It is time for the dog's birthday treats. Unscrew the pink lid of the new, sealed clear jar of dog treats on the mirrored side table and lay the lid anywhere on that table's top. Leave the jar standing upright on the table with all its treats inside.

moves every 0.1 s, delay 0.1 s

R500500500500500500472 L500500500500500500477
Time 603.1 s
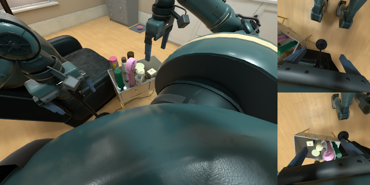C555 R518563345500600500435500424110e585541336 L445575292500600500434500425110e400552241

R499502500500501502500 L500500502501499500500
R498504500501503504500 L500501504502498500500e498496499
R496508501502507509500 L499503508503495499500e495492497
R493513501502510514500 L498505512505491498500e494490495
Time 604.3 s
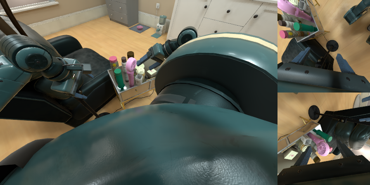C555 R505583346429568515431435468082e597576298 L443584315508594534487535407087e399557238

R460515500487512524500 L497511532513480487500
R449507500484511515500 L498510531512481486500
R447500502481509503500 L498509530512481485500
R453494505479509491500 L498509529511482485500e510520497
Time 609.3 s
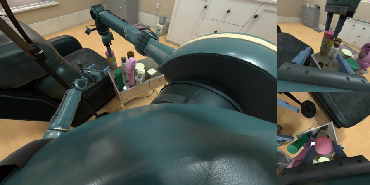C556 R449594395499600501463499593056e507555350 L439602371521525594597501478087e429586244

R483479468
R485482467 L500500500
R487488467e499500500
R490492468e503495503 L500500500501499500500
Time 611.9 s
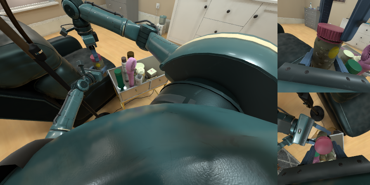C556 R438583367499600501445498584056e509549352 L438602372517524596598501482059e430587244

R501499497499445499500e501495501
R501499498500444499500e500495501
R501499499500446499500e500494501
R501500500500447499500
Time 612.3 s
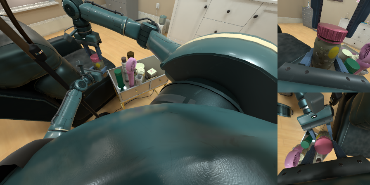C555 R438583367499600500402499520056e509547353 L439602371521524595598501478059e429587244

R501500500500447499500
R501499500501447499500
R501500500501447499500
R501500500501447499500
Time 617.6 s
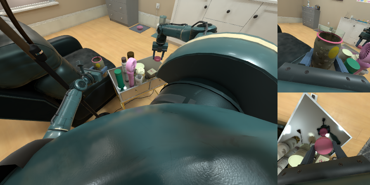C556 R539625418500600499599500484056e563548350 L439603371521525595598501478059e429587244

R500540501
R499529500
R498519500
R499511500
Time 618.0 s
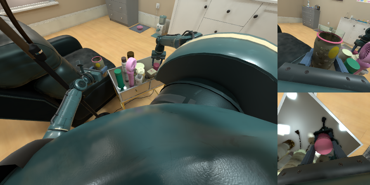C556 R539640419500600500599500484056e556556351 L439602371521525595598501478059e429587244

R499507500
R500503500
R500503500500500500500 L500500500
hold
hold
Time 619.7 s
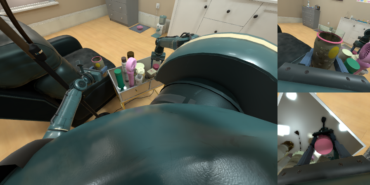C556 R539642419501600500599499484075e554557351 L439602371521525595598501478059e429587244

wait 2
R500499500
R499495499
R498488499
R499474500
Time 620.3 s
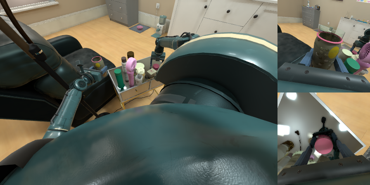C556 R538641419501600500599499484082e554557351 L439602371521525595598501478059e429587244

R499460500500500500506
R498451500
R496447500
R494447498
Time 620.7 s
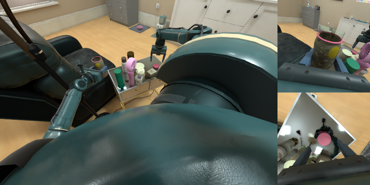C555 R538625419501600501599499484088e562549350 L439602371521524595598501478059e429587244

R491449495499501500500
R484451491499503500500
R477455488500504501500
R471461485500505500500
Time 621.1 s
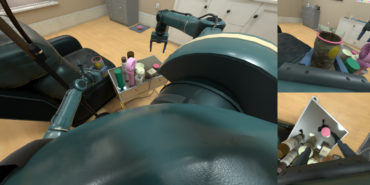C556 R533602416501600500598499482088e566542349 L439602371521525595598501478059e429587244

R465468482499507500500
R458476479499507500500
R456483477500507500500e488496506
R453487476500508500500
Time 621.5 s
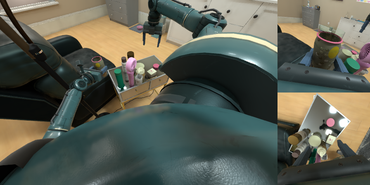C555 R518588409501600500596499472088e565540350 L439602371521525595598501478059e429587244

R453489476499509500500
R453491476499508501500
R452490475500508501500
R453489475500508500500
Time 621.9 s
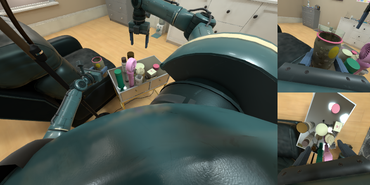C556 R497583398501600500592499461088e557541353 L439603371521525595598501478059e429587244

R453489476500508500500e469497508
R454491476500508500500
R454491477500509500500
R453492476499509500500
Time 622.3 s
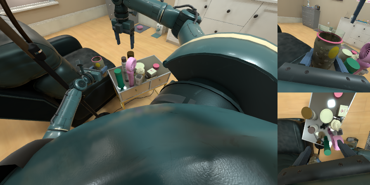C556 R476577387501600500586499449088e543539356 L439602371521525595598501478059e429587244

R455493476499508500500
R455494476500508501500
R454496476500508501500
R456500477500508500500
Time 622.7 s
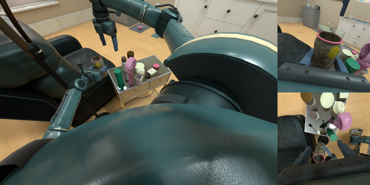C556 R456574376501600500579499438088e526539357 L439602371521525595598501478059e429587244

R462504481500507500500e467497493
R473505486500505500500
R484503492500503501500
R493502497
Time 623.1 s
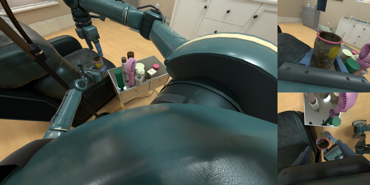C555 R440576368501600499572499430088e511539354 L439602371521524595598501478059e429587244

hold
R500500500501500500500
hold
R500500500500500500500
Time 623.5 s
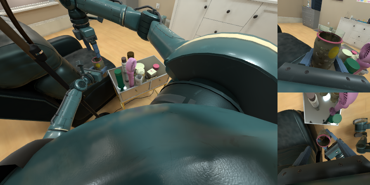C556 R438576367500600500571500429088e510539354 L439603371521525595598501478059e429587244

R500501500
R501506500
R501514500
R500522500
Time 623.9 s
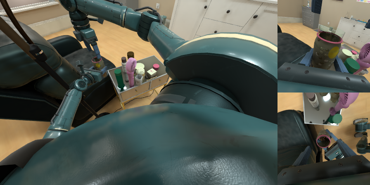C555 R438578367500600500571500429088e510540354 L439603371521525595598501478059e429587244

R500526499
R500523500
R499516500
R499508500
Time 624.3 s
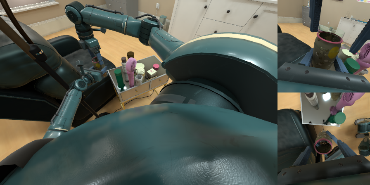C556 R438588367501600500571500429088e511544353 L439603371521525595598501478059e429587244

hold
hold
R500499500500500500460
R500499500500500500460
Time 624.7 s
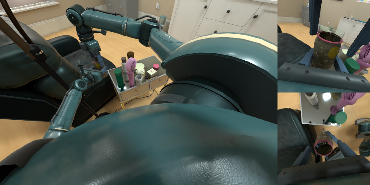C556 R438590367500600500571500429087e511545353 L439603371521525595598501478059e429587244

R500500500500500500460
R500500500500500500460
R500500500500500500460
R500500499500500500490
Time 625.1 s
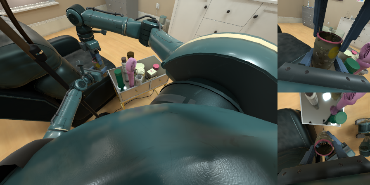C556 R438590367500600500571500429059e511545353 L439603371521525595598501478059e429587244

R500500499500500500490 L500500500500500500528
R500500500500500500490
hold
R500499500
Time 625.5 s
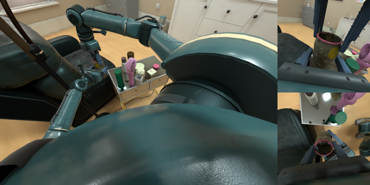C556 R438590367500600500571500429058e511545353 L439602371521524595598501478077e429587244

L500500500
hold
R501499501 L500500499
R502500505 L500499497
R503500511 L500499493
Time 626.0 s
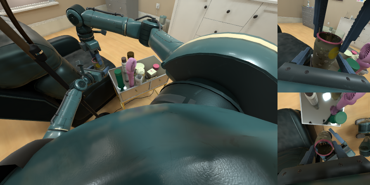C556 R438590367500600500571500429058e511545353 L439602371521525595598501478087e429587244

R504502521 L498498488
R506504529 L497498484
R510507534 L497497481
R513510537 L496496480
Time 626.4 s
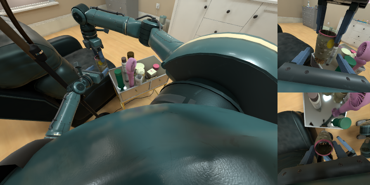C556 R440591376500600500571499429058e511545353 L438602366521525595598501478087e428590239

R517516538 L496496482e499514483
R519521535 L497497485e503513487
R519525532 L498498489e503508490
R515527527 L498499493e500503494
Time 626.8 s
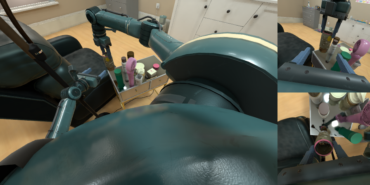C556 R447597392500600499571499429058e511546353 L437600358521525595598501478087e427596231

R509530517 L499500497e500501497
R503529506
R501522501
R500516500
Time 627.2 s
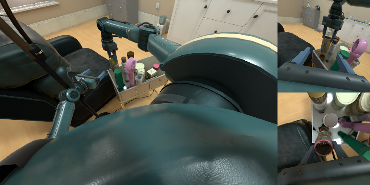C556 R451611400500600500571500429058e509551352 L436600356521525595598501478087e428597230

R499509500
R499505500
hold
hold
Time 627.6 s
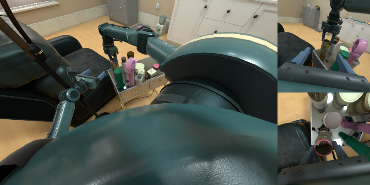C555 R451615400500600500571500429058e508553351 L436600356521525595598501478087e428597230

hold
hold
R500501500500500500522
hold
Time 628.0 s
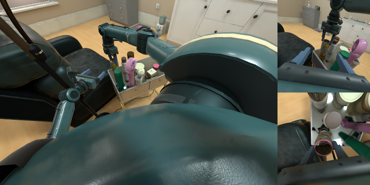C555 R451615400500600500571500429058e508553351 L436600356521525595598501478087e428597230

hold
hold
hold
R500497500
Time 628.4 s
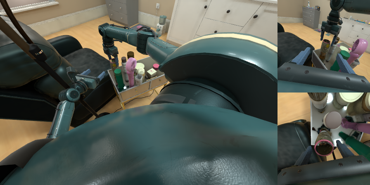C555 R451616400500600500571500429080e508553351 L436600356521525595598501478087e428597230

R500492501
R500482501
R500473500
R503465496e511483507
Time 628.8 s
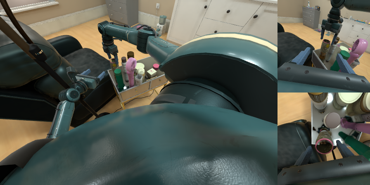C556 R451612400500600500571500429080e509551352 L436600356521525595598501478087e428597230

R508461491
R511463486
R512468483
R510477486
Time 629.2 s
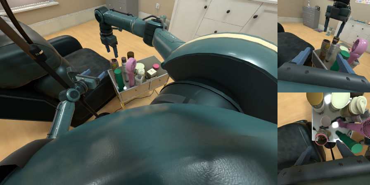C555 R454596397500600501571500429080e517545355 L436600356521525595598501478087e428597230

R506485490
R503493495
R501497498
hold
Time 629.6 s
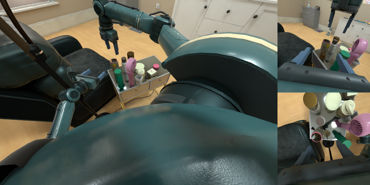C555 R457588392500600500571500429080e523543356 L436600356521525595598501478087e428597230

hold
hold
hold
hold
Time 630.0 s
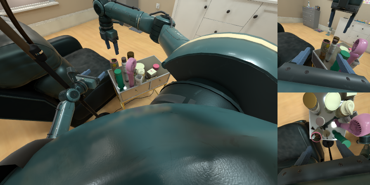C555 R457588392500600500571500429080e523543356 L436600356521525595598501478087e428597230

hold
hold
hold
hold
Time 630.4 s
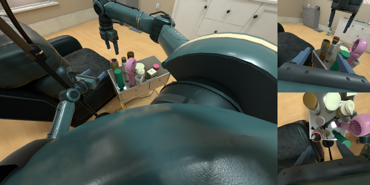C555 R457588392500600500571500429080e523543356 L436600356521525595598501478087e428597230

done
